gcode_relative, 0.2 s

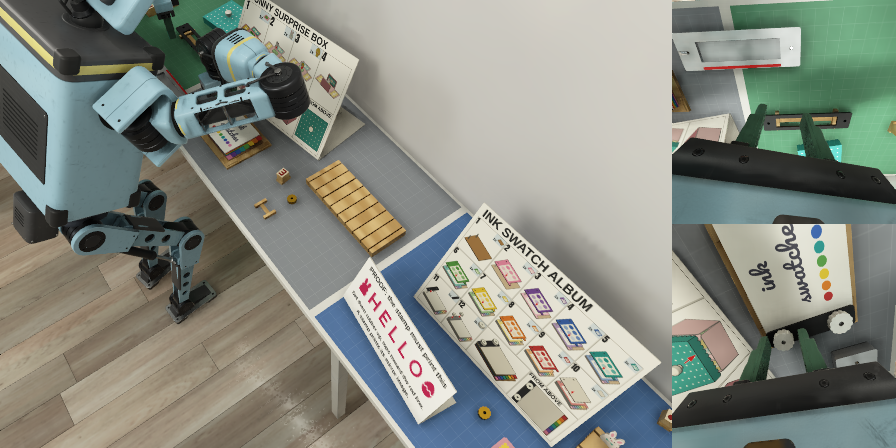R 347 -151 50, 0 1 -100, -97 26 0, 38. L 369 120 149, 0 0 -100, 40 92 0, 46. Base. Camera -216 -1158 1168, 38 38 -84, 71 -70 0

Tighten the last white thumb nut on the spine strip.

T1 G91 G1 X0.0 Y0.0 Z0.0 A0.0 B0.0 C0.2 S33.6
